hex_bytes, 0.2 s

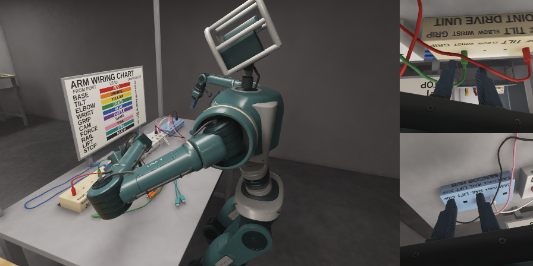R -37 405 1427, -33 94 11, -33 0 -94, 30. L -352 488 768, -71 66 22, -47 -22 -86, 30. Base. Camera 598, 1 39 92, 100 -3 0

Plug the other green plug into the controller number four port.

800800800800800800BA788A85D7227D485FB71B2B800800800
